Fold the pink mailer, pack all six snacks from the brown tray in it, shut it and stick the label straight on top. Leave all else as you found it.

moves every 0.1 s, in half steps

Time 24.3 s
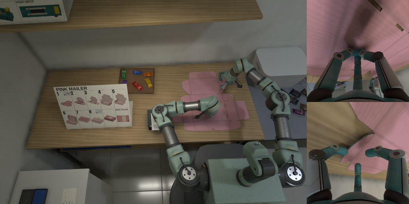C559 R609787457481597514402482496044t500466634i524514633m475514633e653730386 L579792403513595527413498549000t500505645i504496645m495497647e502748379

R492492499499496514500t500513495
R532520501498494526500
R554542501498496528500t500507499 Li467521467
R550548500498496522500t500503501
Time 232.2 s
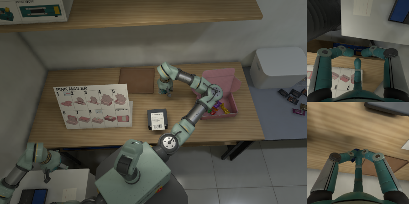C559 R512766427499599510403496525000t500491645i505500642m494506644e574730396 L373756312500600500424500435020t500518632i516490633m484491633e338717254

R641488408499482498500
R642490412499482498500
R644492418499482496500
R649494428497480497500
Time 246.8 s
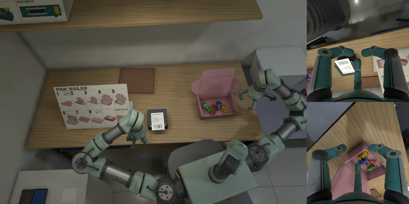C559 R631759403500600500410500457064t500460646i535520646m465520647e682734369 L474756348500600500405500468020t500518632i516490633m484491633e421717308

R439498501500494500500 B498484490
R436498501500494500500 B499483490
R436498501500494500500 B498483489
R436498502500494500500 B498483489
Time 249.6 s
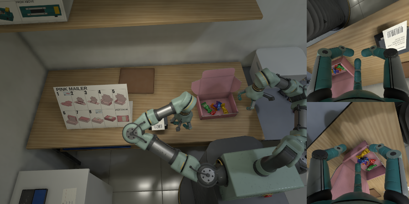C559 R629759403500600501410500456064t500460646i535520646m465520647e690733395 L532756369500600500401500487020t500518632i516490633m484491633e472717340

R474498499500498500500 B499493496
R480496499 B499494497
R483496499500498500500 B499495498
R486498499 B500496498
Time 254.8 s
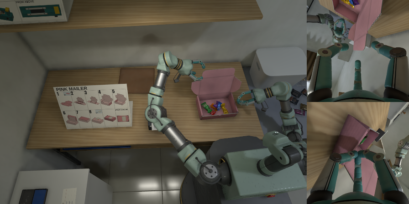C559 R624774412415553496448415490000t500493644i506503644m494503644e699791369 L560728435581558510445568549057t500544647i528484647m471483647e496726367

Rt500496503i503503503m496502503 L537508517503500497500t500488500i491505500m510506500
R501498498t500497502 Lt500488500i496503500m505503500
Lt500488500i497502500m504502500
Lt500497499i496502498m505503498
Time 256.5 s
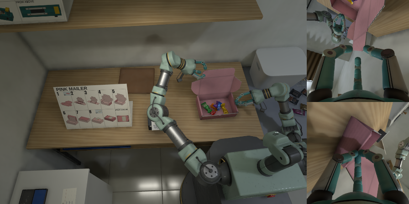C559 R623778413415553496448415490000t500492647i507505647m493504648e698793368 L563729437581557511446568550031t500524647i520488646m480488646e499727370

R502520501t500520487i476486481m526485480e494512492
R502526501t500528480i466478467m535479466
R500528500t500527479i465476464m537476462
R499526498i466476465
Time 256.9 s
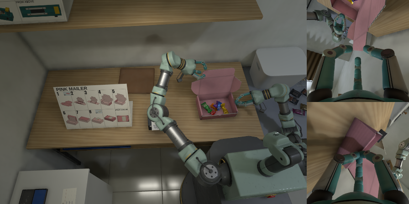C559 R624779413414552497449415489000t500499644i505507646m496508647e698794367 L563729437581557511446568550031t500524647i520488646m480488646e499727370

R497522497t500524481
Rt500521484i468477469m533474466
Rt500517488i472479475m529476473
Rt500514491i476482480m525478478
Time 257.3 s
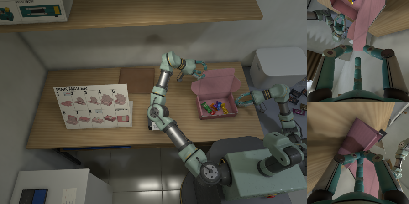C559 R624780413414551497449414488000t500500643i505507646m496510647e698794366 L563729437581557511446568550031t500524647i520488646m480488646e499727370

Rt500510494i480484485m520480483
Rt500507496i485488490m515482488 L507504504498500499500t500495500i497502500m504502500
Rt500503498i490491493m510485492 L521514512494500498500
Rt500501500i493493496m506486495 L534526518488500499500t500495500i497502500m504502500
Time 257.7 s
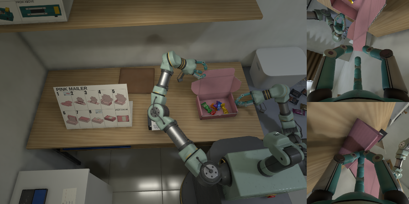C559 R625780413414551497449415489000t500497645i506506647m497513648e698795366 L564730437581557510446568549026t500521647i519489646m482489646e500728371

Rt500502499 L542532522486500498500t500495500i497502500m504502500
Rt500504498i492493495m506483494 L537530517488500499500t500501500i497502500m504502500
Rt500505497i490493494m506482494 L526520510492500500500t500502500i497502500m500501500
Rt500506496i489493493m507482493 Li496502500
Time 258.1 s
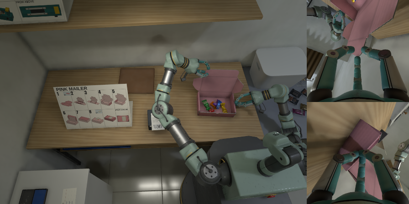C559 R624781413414552497449415489003t500495646i507505647m500515646e698795366 L569734441582557507447572544022t500519646i515492646m482488648e505728374

Rt500507496i488492492m507481493
Rt500508496i487492492m508481492 Li496502500m502502499
Rt500509495i486491491m509480491 Li496502500m502501499
Rt500510495i485491490m510479491 Li496502500m501501499
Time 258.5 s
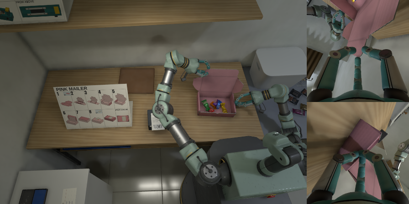C559 R624781413414552497449415489002t500496646i506504647m500515646e698795366 L569734441582556507447572544021t500519646i511494646m479488647e505728374

Rt500510494i484490489m511479490 Li496502501m501501500
Rt500511494m512478489 Li496502500m500501500
Rt500512493i482489487m513478488 Li495503500m501501500
Rm513477487 Lt500496499i493504496m508505497
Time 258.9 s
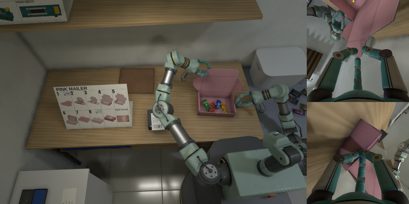C559 R624781413414552497449415489002t500496645i506504647m501515646e698795366 L569734441582557507446572544020t500520646i507496647m477486647e506728374

Rt500513492i480488486m514476486 Lt500495498m509506496
Ri479487484m515476485
Rt500514491m516475484
Rt500515491i478486483m517475484 Lm508507497
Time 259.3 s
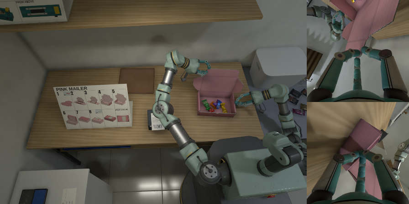C559 R624781413414552497449415489001t500497645i506504647m501515646e698795366 L569735441582557507446572544014t500518645i501499643m479485647e506728374

Rt500516490i477486482m517474482
Rt500516489i476485480m518474481
Rt500517489i475485480m519473480
Rt500517488i474484479m520473479
Rt500518488i473484478m521472478
Rt500519487i472483477m521472477
Ri472483476m522472476
Rt500520486i471482474m523471475
Ri470482473m523471473
Rt500521485i469482472m524470473 L509504496502500501500
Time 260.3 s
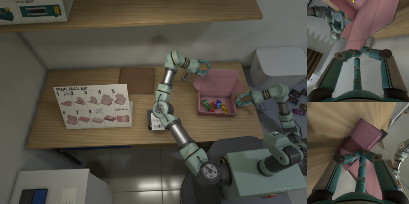C559 R624781413414552497449415489000t500498644i506504647m502514645e698795366 L569735441582557507446572544014t500518645i501499643m479485647e506728374

Rt500522484i469481471m525470471 L508504492520500504500
Ri468481470m525470470 L510504488538500505500
Rt500523483i467481469m525469470 L507504483552502506500
Rt500524482i466480468m525469469 L508504479560502507500
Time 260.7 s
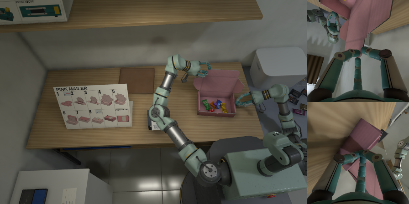C559 R624781413414552497449415489000t500498644i506504646m504514645e698795366 L570735440581556519445560558014t500518645i501499643m477487647e501732371

Ri466480467m526469468 L507504475562502507500
Rt500525481i465480465m527468466 L509502469563500505500
Ri465479465 L509504459559502506500
L510510451555502505500
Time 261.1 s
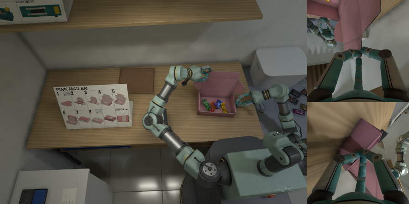C559 R624781413414552497449415489000t500498644i507504646m505514644e698795366 L570734436579549538443535574013t500517645i501499643m476490647e492740364

L511518447548502505500m511501497
R495510495 L511528447545502504500m511502497
L513538454544502506500
Rt500525480m524472468 L510542463546500505500i499501500
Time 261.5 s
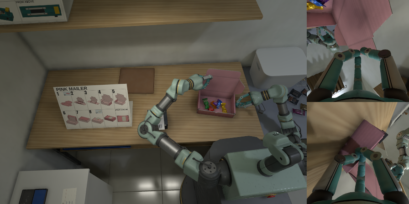C559 R624783413415552496448415490009t500506640i503486640m517507636e698795366 L572739429578539549443512581006t500515644i501499643m485491644e485749355

Rt500521483m519475473 L506542473548500505500t500498500i497502499m504502499
Rt500513489i473501480m508478484 L501496498498500499500t500502502i503498503m498499502
Rt500512491i474501481 Lt500500502i503498503m499500503
Rt500496504i490510500m488488505 L500470508t500498502m500500503
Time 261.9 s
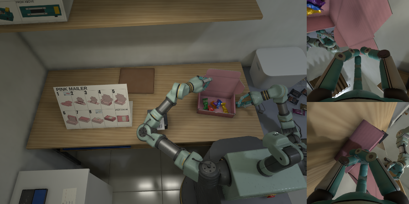C559 R623782413415553496448415490019t500513637i502484640m522507633e698795366 L572740428577537551442509581008t500515646i503498646m485491646e484752353

Rt500483510i502518507m475495513 Lt500496501m502501501
Lt500495500m505502500
Rm477494511 Lt500494500m505503500
R499500498i496515503 Lt500494500m505503500
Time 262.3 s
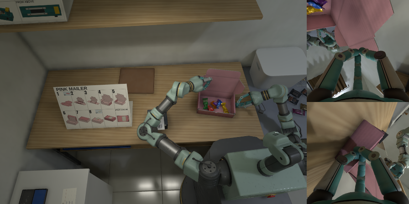C559 R624782413415553496448415490004t500501644i511490646m512506639e698795366 L572740428578538550442510581002t500510647i504497646m489494647e484751354

L502504494506500502500t500494499m505503499
L502512486514500502500t500494499m506503499
L502524480526500503500m506503499
Rm485496507 L501536482539500503500t500493497i493506496m508505496
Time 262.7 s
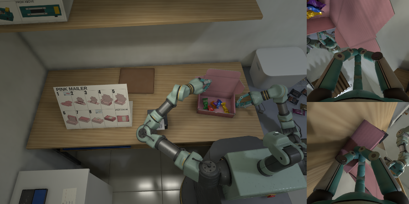C559 R624783413415553496448415490003t500500644i511491646m511506640e698795366 L572742426577535554442502582000t500507648i505495647m492495648e483753351

L499546487549500503500t500481488i478514483m522513483
L501550498557500504500t500471479i467521469m533519469
L499540502549500503500t500468476i464522463m536520464
Rt500525483i458491466m519476477 L502524501532500503500i465522463
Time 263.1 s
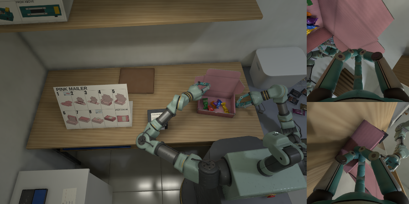C559 R623783413415553496448415490003t500500644i511491646m512506640e698795366 L572749426577519561443477579000t500505647i503496646m493497646e482764344

Rt500522486i461493472m516479482 Lt500470477
Rt500517490i467497479m511481488
Rt500507495i477504488m502484494
Rt500504497i482506493m497486498 L501498498
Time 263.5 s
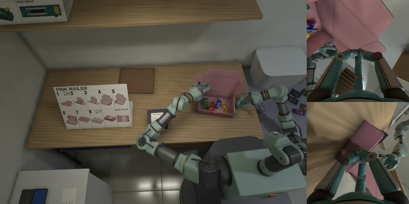C559 R624783413415553496448415490010t500506643i506486643m517505639e698795366 L572750426576517562443474578000t500505646i503496646m493497646e482766343

Rt500490504i498516504m479497508
Rt500490504
L501490496486500498500t500477482i472519472m530516473
L502480494469500498500t500497494i492507490m510505490
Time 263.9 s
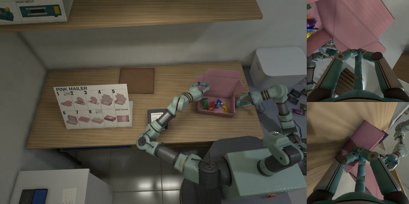C559 R623783413415553496448415490005t500502644i509489645m513505639e698795366 L572750426577519561443477579000t500505646i503496646m493498646e482766343

L499464489457500496500t500516499i515494499m489493499
L493454481453500497500t500518501i520490501m484489501
L473444470457500496500t500517502
L447438460464500496500
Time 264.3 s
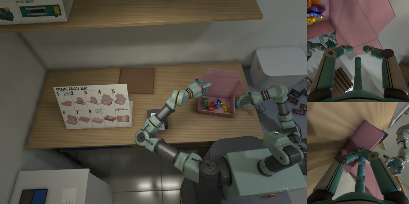C559 R624783413415553496448415490004t500501644i510489646m512506639e698795366 L570743423577532555442499582032t500524646i521488646m479488646e481757347

L428434455471500498500t500504500
L420436452478502498500
L417460479479514509500
L415492513479530521500
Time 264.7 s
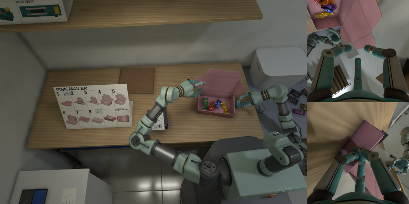C559 R623782413415553496448415490004t500501644i510489646m512506639e698795366 L556735417578541547445509583037t500527646i523486647m477487647e475748341

L413518542479546531500
L417532551480554536500
L437542553481556536500
L464552554484552535500
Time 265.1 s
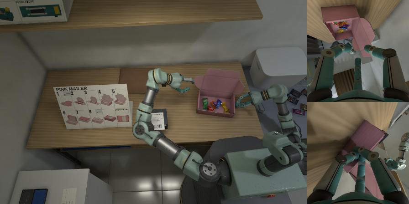C559 R623783413415553496448415490004t500501644i510489646m512506639e698795366 L543742425578560518470512595037t500527646i523486647m477487647e480738351

L502558551486544529500
L536558543489532524500
L544544527493520517500
L532526513497510510500
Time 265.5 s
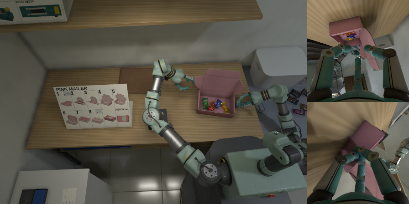C559 R624783413415553496448415490004t500501644i510489646m512506639e698795366 L547751432572570500486515598037t500527646i523486647m477487647e493731365

hold
hold
hold
hold
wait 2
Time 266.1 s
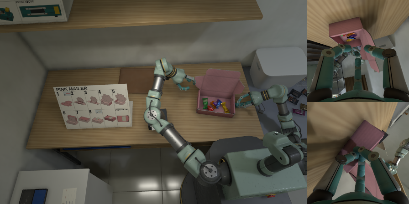C559 R623783413415553496448415490004t500501644i510490646m512506639e698795366 L548752432571570499486515598037t500527646i523486647m477487647e494731366

hold
L502498499
hold
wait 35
R510466480505494497500t500496501i495510500m486499507 L490462491488478492500i499501500m501500500
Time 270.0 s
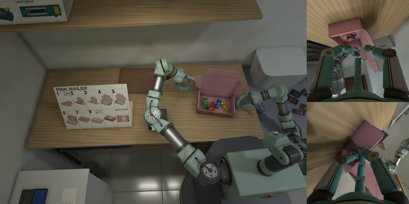C559 R623783413415553496448415490004t500501645i510490646m512506639e698795366 L548752433571570499486515598037t500527646i523486647m477487647e495731366

R515438463511486491500t500492502i498512501m482501508 L481428486476456483500t500497499i495503498m505503498
R506430450521470479500t500482503i505516502m475505508 L494398484468438474500t500499500i499501500m501500500
R488446447530456469500t500478503i510519501m470508507 L523394484464432471500t500496499i495503498m505503498
R474464451536448462500t500483501i509513499m478507503 L560400486463430471500t500500501i501499501m498499501
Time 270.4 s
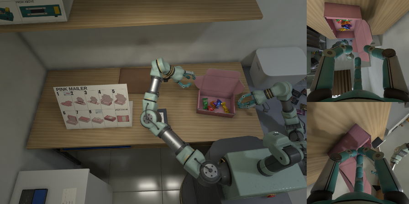C559 R624774406422561491442422474012t500485647i514503647m492509646e702786372 L547738431577563511462532587032t500525646i520488646m480488646e489730362

R469472454538444461500t500492499i506509500m487503501 L579414487463434471500
R469474454541444459500i503505500 L565442489473452478500
R466472453541444459500m497499500 L538468492
R456476456541444459500t500498500 Li501500500
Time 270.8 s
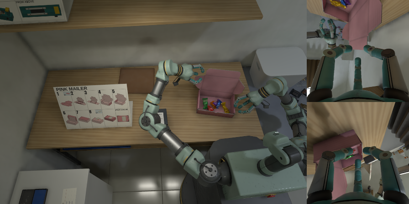C559 R620770399442580485441446440031t500477646i521511647m480512647e700769384 L558727430579556525444551565034t500525647i521487647m478487647e488732361

R446484464539444459500
R434494477539444459500
R425504487539444459500
R421510494541442459500
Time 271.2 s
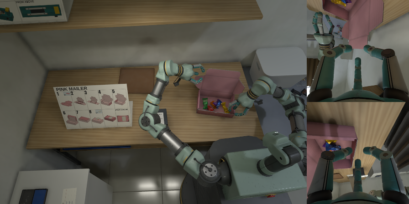C559 R610769394468594490456476413032t500476646i521512647m479512647e688751395 L558727430580555525444552564034t500525647i522487647m478487647e488732361

R424518497538446461500e388416537
R436538499531456469500
R452558499523468477500
R473568501513482489500
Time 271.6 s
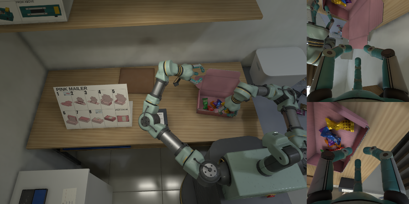C559 R599775395488599502479500402032t500476646i521512647m479512647e671741400 L558727430580555525444552564034t500525647i522487647m478487647e488732361

R489562501
R500542500
hold
hold
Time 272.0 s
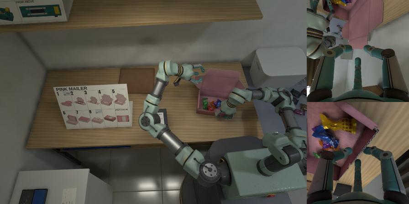C559 R597784395490599505483503402032t500476646i521512647m479512647e670745399 L558727430580555525444552564034t500525647i522487647m478487647e488732361

hold
hold
hold
R503498503t500504500i496498500m504498500
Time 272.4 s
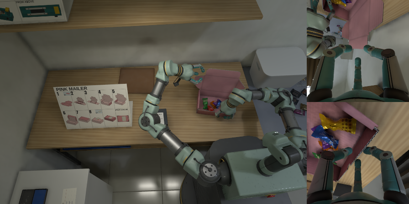C559 R597784395490599505483503402032t500476646i521512647m479512647e670745399 L558727430580555525444552564034t500525647i522487647m478487647e488732361

R506500508501500498500
Rt500504500i496498500m504498500
Rt500504500i495498500m504497500
Rt500504500i495498500m504497500
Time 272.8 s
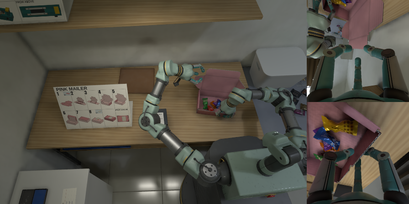C559 R598784396491599505483503402021t500481646i516509647m484509647e670745399 L558727430580555525444552564034t500525647i522487647m478487647e488732361

Rt500504500i495498500m504497500
Rt500504500i495497500m505498500
Rt500504500i496497500m505498500
Rt500504501i495497500m505497500
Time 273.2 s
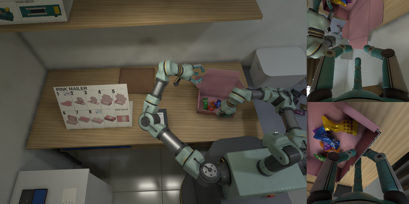C559 R598784396491599505483503402010t500486646i511506647m489507647e670745399 L558727430580555525444552564034t500525647i522487647m478487647e488732361

Rt500504500i495497499m505497499
Rt500505500i495497499m505497499
Rt500501500i499499500m505497500
Rt500507496i492495495m508495495
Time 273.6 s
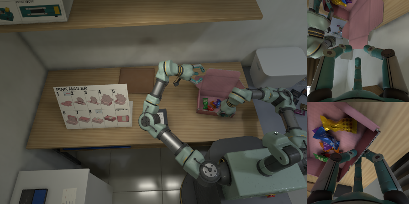C559 R598784396491599505483503402004t500489647i508505647m493505648e670745399 L558727430580555525444552564034t500525647i522487647m478487647e488732361

Rt500518489i478487483m521487483
Rt500528481i467481469m531481469
Rt500529479i466480466m532480467
Rm532480467
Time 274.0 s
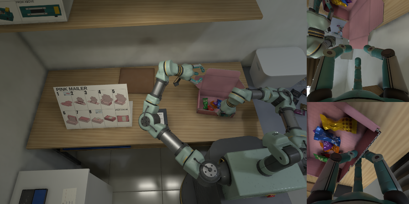C559 R598784396491599505483503402000t500491645i505504645m495504645e670745399 L558727430580555525444552564034t500525647i522487647m478487647e488732361

hold
Ri468480467
hold
hold
R507496496500494500500
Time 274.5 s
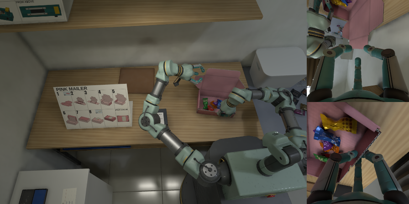C559 R598784396491599505483503402000t500491645i505504645m495504645e670745399 L558727430580555525444552564034t500525647i522487647m478487647e488732361

R512496495500486500500
R519496493500480500500
R521496491501476502500
R524498490501474502500
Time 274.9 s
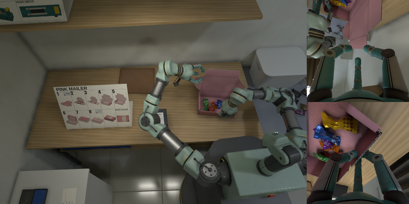C559 R600784396490599504492503400000t500491645i505504645m495504645e673744399 L558727430580555525444552564034t500525647i522487647m478487647e488732361

R524498490500472500500
R521498491500474500500
R516496494500478500500
R510500494500486500500
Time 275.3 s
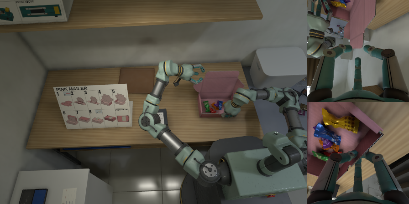C559 R603784394489599503507504400000t500491645i505504645m495504645e677744399 L558727430580555525444552564034t500525647i522487647m478487647e488732361

R505506497
R502512499
R502514499
hold
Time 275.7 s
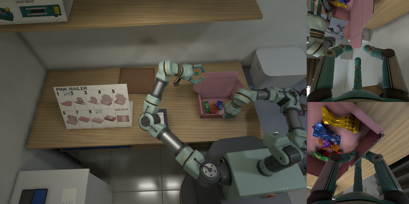C559 R604785394489599503510504401000t500492645i505504645m495504645e677744399 L558727430580555525444552564034t500525647i522487647m478487647e488732361

R502512499i468480468
hold
hold
Rt500527481
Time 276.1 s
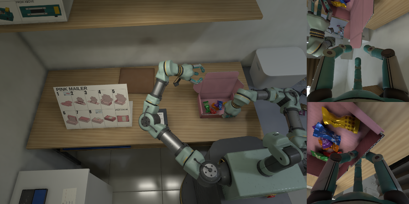C559 R604785394489599503510504401000t500492645i504504645m495504645e677744398 L558727430580555525444552564034t500525647i522487647m478487647e488732361

hold
hold
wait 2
R501514498 L544516512504508499500
R501516498 L582532525508514500500
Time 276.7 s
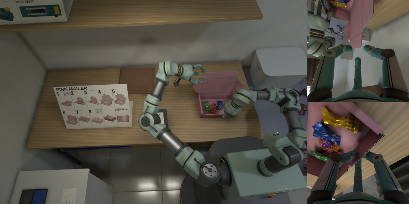C559 R603785394489599503510504401000t500492645i504504645m495504645e677744398 L559727430580555525444552565034t500525647i522487647m478487647e489733361

R502520499 L601544531508516500500
R502522499 L589540525
L554526513
hold
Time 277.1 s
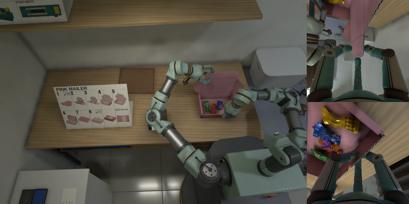C559 R603785394489599503510505401000t500492645i504505645m495504645e677744398 L574734435582554521449549571034t500525647i522487647m478487647e497737368

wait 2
L502500501
Lm501500500
hold
L501502502
hold
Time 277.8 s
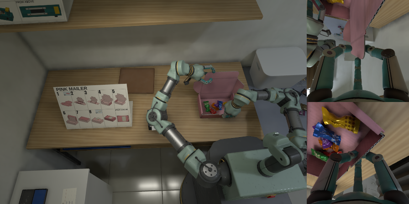C559 R603785394489599504510505401000t500492645i504505645m495504645e677745398 L574735435582554521449549571035t500525647i522487647m478487647e497737369

hold
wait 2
Lt500494500i496502500
Lm501501500
Lt500494500i496503500
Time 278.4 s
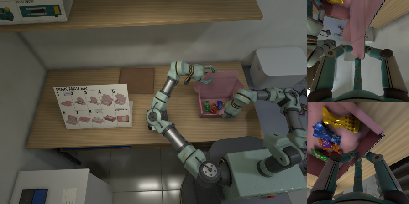C559 R603785394489599504510505401000t500492645i504505645m495504645e677745398 L574735435582554521449549571030t500521647i519489647m477487647e497737369

Lt500499500i495503500
hold
Li495502500
Li495503500
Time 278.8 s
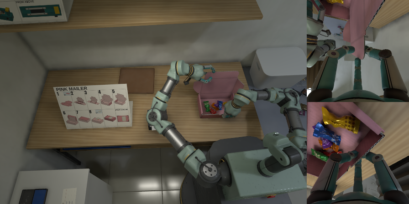C559 R603785394489599504510505401000t500492645i504505645m495504645e677745398 L574735435582554521449549571027t500521647i515492647m477487647e497737369

Li495503500
Li495503500
Li495503500
Li495503499
